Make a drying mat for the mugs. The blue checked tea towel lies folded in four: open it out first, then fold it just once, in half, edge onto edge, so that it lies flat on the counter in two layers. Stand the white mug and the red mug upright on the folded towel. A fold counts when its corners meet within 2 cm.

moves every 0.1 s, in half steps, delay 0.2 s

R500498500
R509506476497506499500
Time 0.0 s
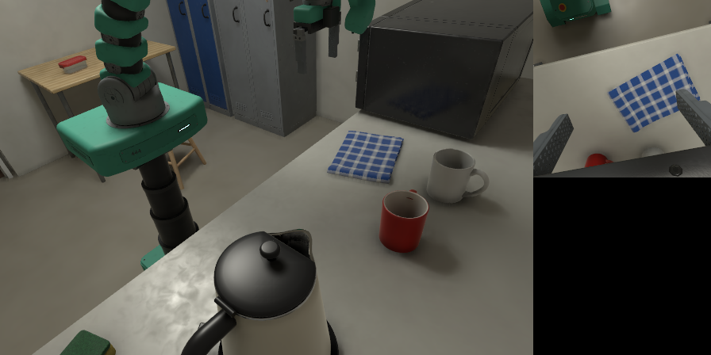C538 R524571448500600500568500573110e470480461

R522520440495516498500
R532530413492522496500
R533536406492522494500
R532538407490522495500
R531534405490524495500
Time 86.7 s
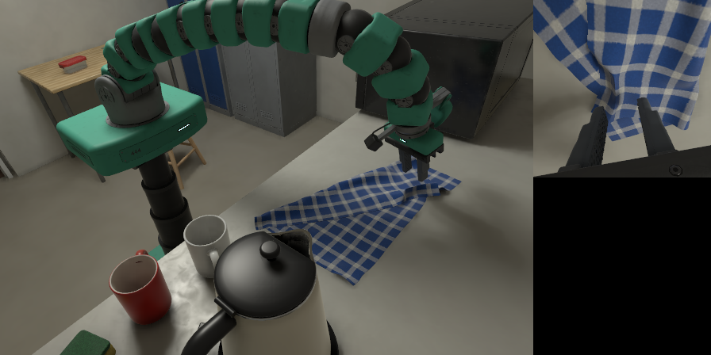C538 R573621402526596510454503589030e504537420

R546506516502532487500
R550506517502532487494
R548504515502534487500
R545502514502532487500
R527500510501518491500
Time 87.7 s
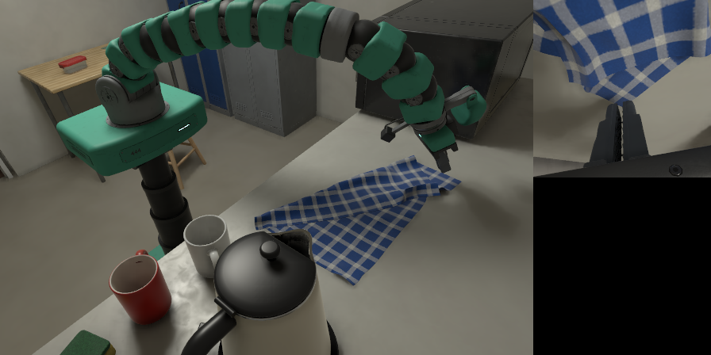C538 R591624407543590500496502600004e510543429

R520542504499502490500
R516542505499500492500
R510528503500500494500
R501512502
hold
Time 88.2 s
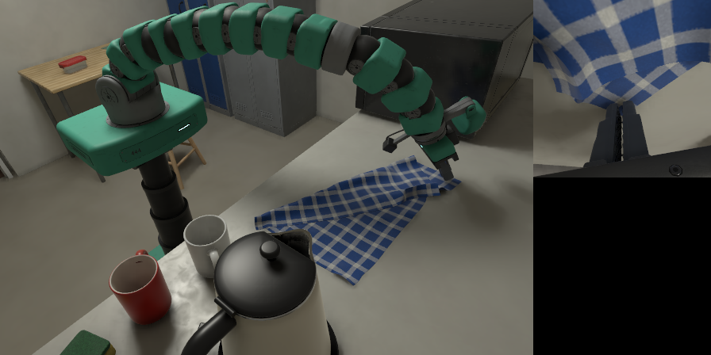C538 R594631407547588499497502600004e511549429

hold
hold
R499500511
R503502527
R503502541
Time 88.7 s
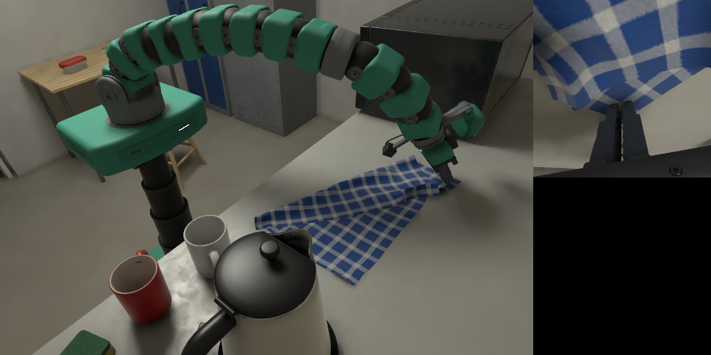C538 R595632407549587499498502600004e511550429

R505502547
R505502547
R506502549
R504502537
R503502520
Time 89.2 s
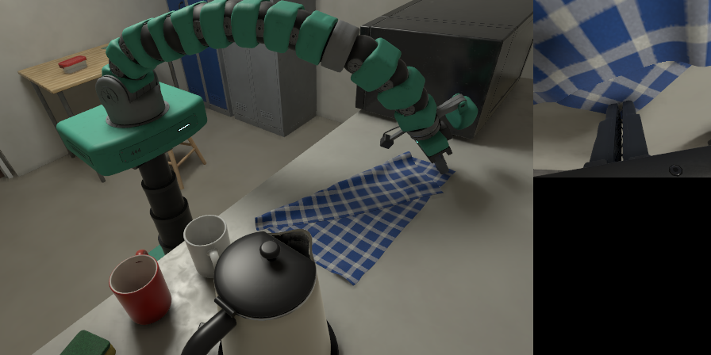C538 R596632417549587499498502600004e512547435

hold
hold
R488468489501496504500
R474444473500492506500
R455452448499486509500
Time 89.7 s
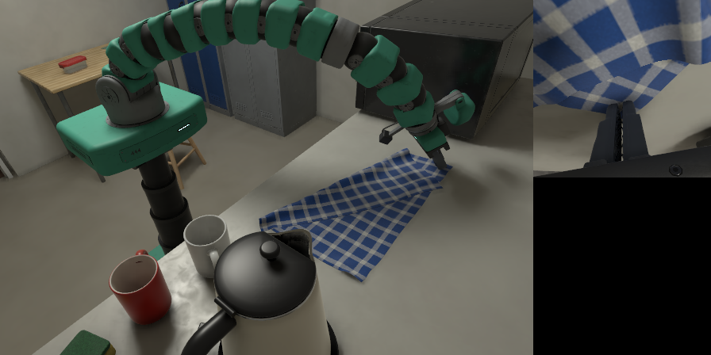C538 R597632421549587499498502600004e513546438

R441484432500482513500
R431500422501480516500
R429500421501478516500
R429500421501478516500
R434500425501480515500
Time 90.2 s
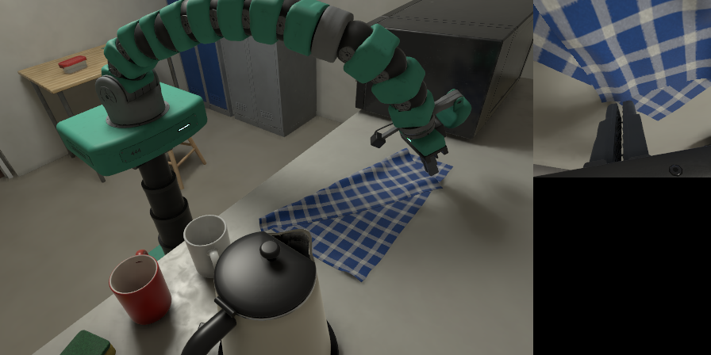C538 R582625405539592505482502598004e507540426

R459498455501486508500
R484496484
R499494496
hold
hold
